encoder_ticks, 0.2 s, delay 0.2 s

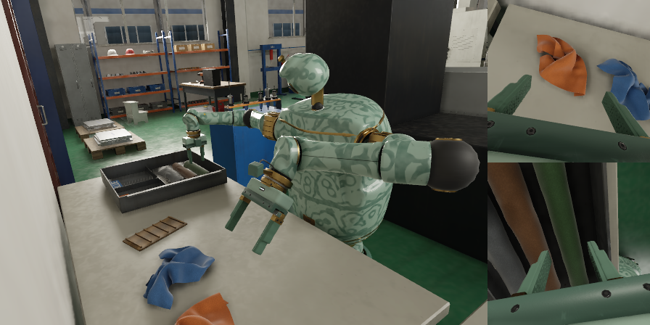R joints 117 111 -97 87 -133 116 26, 278 -687 79, 0 0 -100, -100 -3 0, 54. L joints 129 56 -106 129 89 -88 -76, 552 225 196, 67 0 -75, 0 -100 0, 105. Torso joints 212. Base. Camera 849 753 570, -48 -82 -32, -85 52 -7
3376,3310,944,3037,533,3363,2342,54,3519,2688,846,3515,3061,1048,1180,105,212,0,0,2048

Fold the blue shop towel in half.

3365,3283,1015,3035,479,3464,2303,54,3516,2688,845,3514,3058,1050,1180,105,213,0,0,2048
